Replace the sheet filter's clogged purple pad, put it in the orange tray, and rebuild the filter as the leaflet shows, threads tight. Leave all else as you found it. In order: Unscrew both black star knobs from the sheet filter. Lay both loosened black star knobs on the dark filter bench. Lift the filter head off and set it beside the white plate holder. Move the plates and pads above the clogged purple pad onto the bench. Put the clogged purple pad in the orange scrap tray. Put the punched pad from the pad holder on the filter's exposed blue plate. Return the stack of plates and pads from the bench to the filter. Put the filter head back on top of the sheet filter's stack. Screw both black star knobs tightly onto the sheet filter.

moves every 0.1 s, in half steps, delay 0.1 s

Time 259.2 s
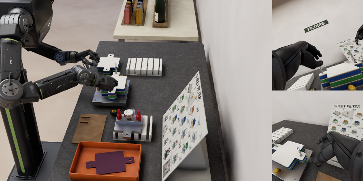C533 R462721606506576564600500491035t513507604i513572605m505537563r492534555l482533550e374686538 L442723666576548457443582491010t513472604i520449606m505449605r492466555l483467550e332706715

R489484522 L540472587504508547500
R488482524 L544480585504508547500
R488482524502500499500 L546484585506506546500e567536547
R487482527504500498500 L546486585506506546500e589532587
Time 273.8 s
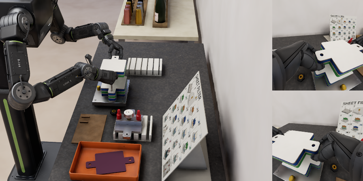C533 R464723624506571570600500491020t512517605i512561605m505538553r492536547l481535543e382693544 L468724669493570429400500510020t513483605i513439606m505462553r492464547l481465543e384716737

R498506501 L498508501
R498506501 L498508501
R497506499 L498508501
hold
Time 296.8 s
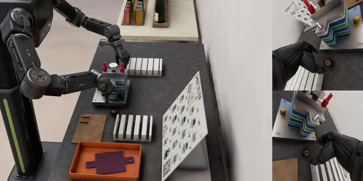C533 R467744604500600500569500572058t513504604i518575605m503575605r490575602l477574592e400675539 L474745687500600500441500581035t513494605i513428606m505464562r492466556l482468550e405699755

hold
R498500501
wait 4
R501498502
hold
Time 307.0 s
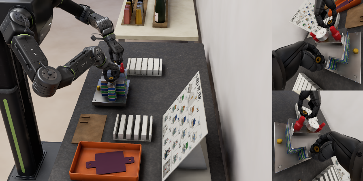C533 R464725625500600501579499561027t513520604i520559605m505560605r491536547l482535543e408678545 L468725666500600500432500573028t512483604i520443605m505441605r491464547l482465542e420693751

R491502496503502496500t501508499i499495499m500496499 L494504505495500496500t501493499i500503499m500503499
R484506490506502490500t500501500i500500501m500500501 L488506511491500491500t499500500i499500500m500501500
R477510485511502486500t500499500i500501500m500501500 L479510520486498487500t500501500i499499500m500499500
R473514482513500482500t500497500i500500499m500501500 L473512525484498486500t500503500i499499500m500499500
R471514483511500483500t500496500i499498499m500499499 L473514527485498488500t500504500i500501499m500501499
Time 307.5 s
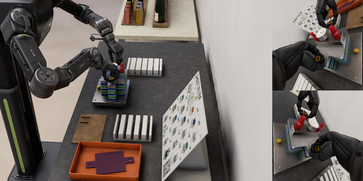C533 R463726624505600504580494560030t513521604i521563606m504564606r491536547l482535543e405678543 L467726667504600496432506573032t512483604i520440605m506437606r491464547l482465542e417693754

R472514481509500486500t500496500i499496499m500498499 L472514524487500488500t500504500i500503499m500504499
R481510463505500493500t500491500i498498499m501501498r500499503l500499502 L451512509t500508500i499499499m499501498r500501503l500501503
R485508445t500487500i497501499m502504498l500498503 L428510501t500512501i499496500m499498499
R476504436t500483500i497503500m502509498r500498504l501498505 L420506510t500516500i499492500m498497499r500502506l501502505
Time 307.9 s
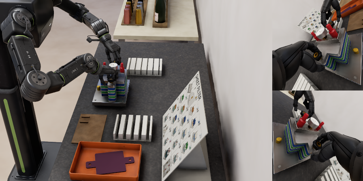C533 R461727622514599510579483559048t513515604i523577605m504574606r491536547l482535543e397678539 L464727669512598487433518572051t512488604i520426605m506422606r491464547l482465543e409693759

R457500443t500482500i495502502m502517499r500499504l500500503 L434502529t500517499i499485499m498497500r500500503l500501502
R440498475t500484499m500515500r500500503l500500503 L468500552t500514498m498495500r500499503
R433500510i500496503m500508501r500501503 L503500568i500493499m498495500r500500502l500500501
R447500545i502498501r500500502 L540502565r500500502
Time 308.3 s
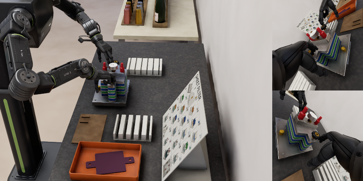C533 R457728613514599510579483559079t513496605i517590603m506585605r491534552l482533548e389673534 L453728671512598487433518572079t512505604i519414605m506412605r491465552l482467547e402691765

R467502567i504501499l501500501 L564502550
R501502567i503503499r500500501 L571502515m494495500r500501501l501500501
R530504554m502505499r500500501 L562502480m495492499l500500501
R555504519m501508498 L534500449i500492498m499498500l500500501
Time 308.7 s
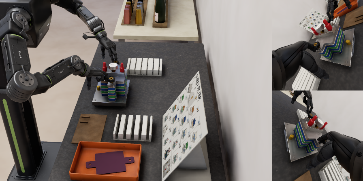C533 R448728621514598510579482559081t513490603i519586605m505584607r491534555l482533549e390678536 L459728681512598487433517572081t512511603i520418606m505410605r492465554l482467548e403685769

R564502485m499508498e531492509 L501500432i502485495m501501500r500501501l500500501
R552500453m498506498e511470490 L462498430i505485495m502502500r500500501
R529496434m497503499e490460476 L428496438i509486495m502502500l501500501
R492496428m499499501e469460471 L412498469i513491497m502505501
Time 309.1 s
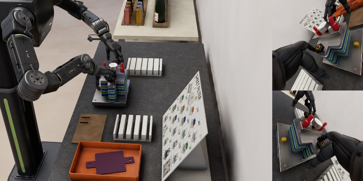C533 R459728623513599510578484560081t513490603i521588605m506592604r491534555l482533550e395678539 L465728675512598487431518570081t512511603i510412604m503405604r492466555l482467549e407691762

R461498441m500497501e458466470 L430498513i507499500m501503501
R443500477i499492503 L468500552i501502501
R438500514500500500500i501492503 L505500572i498505502m500504501
R449500546 L540502565
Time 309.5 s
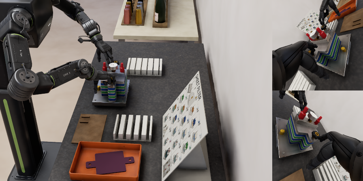C533 R456728612514598511579483559081t513489603i518592603m505591605r492534555l482533550e389672534 L453728671512599488433517572081t512511603i523405602m505409605r492466556l482467550e402691765

R468500566i504502500 L562502547m497501500
R500502565i502505499 L569502512
R527504553m502506499 L560502476i499497499m496495499
R554506522i500503499m501509499 L533500447i499492498m498498500
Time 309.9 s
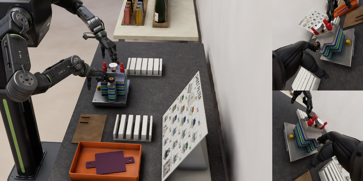C533 R448728620515598511579482559081t513489603i520586605m505583606r491534555l482533550e389677536 L459728681512598487433517572081t512511603i521418606m506412605r492466556l482467550e403684769

R565504487m499510499 L501500432i501485496m500499500
R554502452m498508499 L462498430i504484495m501500500
R528498432 L431498439i509486495
R491496430m499498500 L415498470i512492497
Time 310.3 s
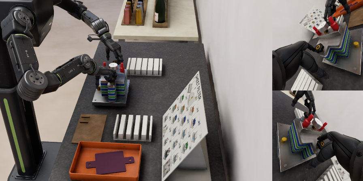C533 R459729622513599510579483559081t513490603i521590604m506593605r491534555l482533550e395678539 L464728675512598487431518570081t512511603i510412604m503405604r492466556l482467550e407691762

R463498445i498495502m500496500 L430498513i507500500
R443500480i499491504 L468500552i502502501m501505501
R438502514i501490504 L507502571i499503501m500504501
R448502547 L541502562i498503501m500501500
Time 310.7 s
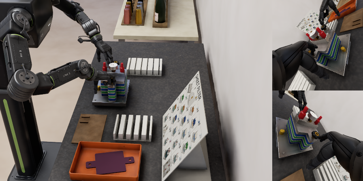C533 R455728612514598511579482558081t513489603i517592603m505590605r491534555l482533550e389673534 L453728673512598488433517572081t512511603i522408603m506410605r492466556l482467550e402691765

R466502565i503497501e520534521 L563502544
R500502565i502502499 L568502510
R530504554i501504499m502505500 L561502478m496495499e543520469
R556504521m501508500 L533500450i500492498m498498500e539536458
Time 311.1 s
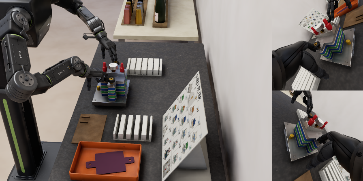C533 R448728620515598511579482558081t513489603i519585606m505583606r491534555l482533550e389677536 L459728681512598487433517572081t512511603i520417606m506412605r492466556l482467550e403685769

R565502487m499509499 L503500431m500499500e527544452
R554500452m498507499 L464500429i502484495e507544461
R531498433m497504499 L431498436i506485495
R493496429m499499500 L414500468i510491496
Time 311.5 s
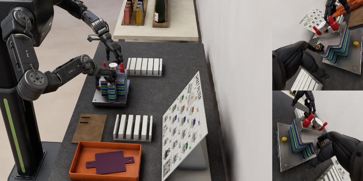C533 R459729622513599510579483559081t513490603i520590604m506592605r491534555l482533550e395678539 L465729675512598487431518570081t512511603i510412604m503405604r492466556l482467550e408690762

R460498444i498495502m500497500 L429498511i507500500
R441500481i500492503 L469498549i504504501m501505501
R437500517i501492503 L509500570i501504502m500504501
R450500548i502494502 L542502564i499503501m500501500
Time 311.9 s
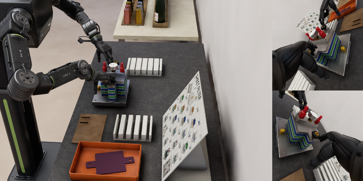C533 R456729612514598511579482559081t513489603i518593603m505591605r492534555l482533550e389673534 L453729671512599488432517572081t512511603i520406602m505409605r492466556l482467550e402690765

R468500566 L564502546
R500500565i502502500 L569502512
R528504555i501503499 L560502476m496495500
R555504524m501509499 L533500450i500492498m498498500
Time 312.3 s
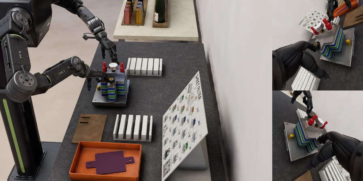C533 R448728619515598511579482558081t513489603i519586605m504583606r491534555l482533550e389678536 L458729681512598487433517572081t512511603i520415605m507414605r492466556l482467550e403684769

R566504489m499509499 L501500432m500499500
R554500452m498507499 L462500430i503485495m501500500
R529498434 L431498439i507486495
R491496430m499499500 L415500470i511492497m502505501
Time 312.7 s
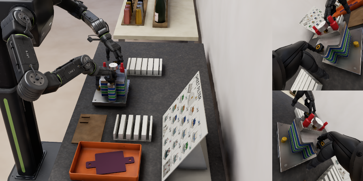C533 R459730622513599510579483559081t513490603i521589604m506592605r491534555l482533550e395679539 L464729675512598487431518570081t512511603i510411604m503405604r492466556l482467550e407690762

R459496447m500497501 L429498514i507501500
R434498477i499492504 L464500557i503502501m501505501
R422500506i501489505 L498500580i500503501m500506501
R430500547i502487505m500499500 L539500577i499503501m500504501
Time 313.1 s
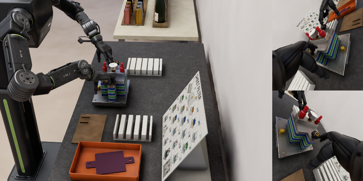C533 R455729612514598511579482558081t513489603i516597601m505591605r491534555l482533550e388673534 L452729673512599488433517572081t512511603i521408603m506409605r492466556l482467550e402690765

R453500580i506493503e520546526 L573500555
R501500585i502501500e550556542 L584500511m498500500
R543500566i501504499 L576500468m499498499
R570500527 L537498432
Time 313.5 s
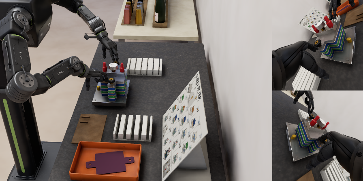C533 R447729622514598510579483559081t513489603i520586606m505589605r492534555l482533550e389679537 L461729683512599487433517572081t512511603i520414605m506413606r492466556l482467550e403683770

R580498490 L499496415m500498500
R562494482497500504500 L484492429504500503500
R539490489493500508500 L488490450508500507500i503495498
R521488502489500514500 L500488469513500512500i503497499
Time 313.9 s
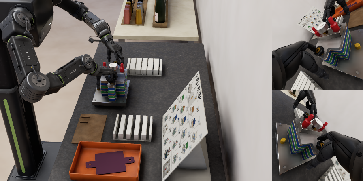C533 R459729624513599510579484559081t513490603i520589604m505590605r491534555l482533550e397680541 L466729672511599488432516572081t512511603i517413605m505410605r492466556l482467550e410691760

R519488511486500516500 L510488479516500514500i501497499
R517488516486500516500 L512490485516500514500
R514490513489500514500 L511492490514500513500i500499500
L505492493
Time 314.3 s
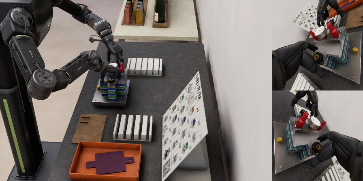C533 R463728625504600503580495560081t513490603i520589604m505590605r492534555l482533550e405679544 L467728667503600496431505573081t512511603i520411604m505410605r492466556l482467550e417693754

R499496503497500504500 L500494496
R498498501498500501500
R498498501
hold
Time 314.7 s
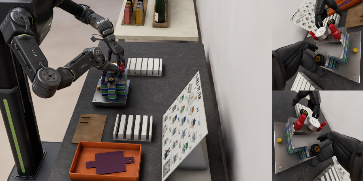C533 R464727625500600501580500560081t513490603i520589604m505590605r491534555l482533550e408679546 L467727667500600500431500573081t512511603i520411604m505410605r492466556l482467550e420693751

hold
hold
hold
hold
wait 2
